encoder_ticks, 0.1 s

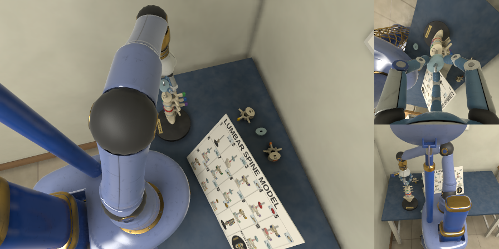R joints -1 14 70 111 -14 65 79, 232 330 317, 0 -1 -100, 100 -4 0, 35, tips 0 -25 147, 22 12 146, -23 12 146. Torso joints 511. Base. Camera 208 -142 1001, 8 41 -91, 97 -25 -3
2038,2202,2840,3315,1889,2786,2942,35,0,-25,147,22,12,146,-23,12,146,511,0,0,2048

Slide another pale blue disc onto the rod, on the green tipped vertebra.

2004,2232,2810,3354,1855,2733,2973,20,0,-16,144,18,7,144,-17,6,144,511,0,0,2048
